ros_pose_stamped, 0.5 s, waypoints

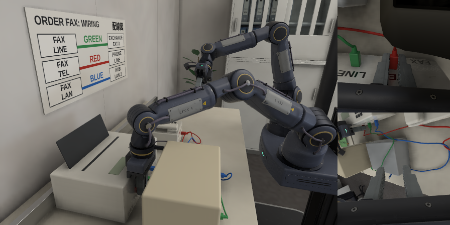R 488 102 247, 9 70 -71, -9 -70 -71, 28. L 582 517 52, 3 0 -100, -2 100 0, 13. Base. Camera 372 1021 492, 24 -91 -34, -97 -26 2
right_pose: {position: {x: 0.4883, y: 0.1017, z: 0.2467}, orientation: {x: -0.922, y: 0.057, z: -0.023, w: 0.383}}
right_gripper: {position: 0.0277}
left_pose: {position: {x: 0.5823, y: 0.5173, z: 0.0520}, orientation: {x: -0.009, y: 1.000, z: -0.001, w: 0.014}}
left_gripper: {position: 0.0127}
base: {forward: 0.0000, left: 0.0000, turn_left: 0.000}

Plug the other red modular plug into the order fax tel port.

right_pose: {position: {x: 0.4880, y: 0.1012, z: 0.2468}, orientation: {x: -0.922, y: 0.059, z: -0.025, w: 0.381}}
left_pose: {position: {x: 0.5807, y: 0.5169, z: 0.0525}, orientation: {x: -0.009, y: 1.000, z: -0.002, w: 0.011}}
left_gripper: {position: 0.0277}
base: {forward: -0.0002, left: 0.0000, turn_left: 0.000}
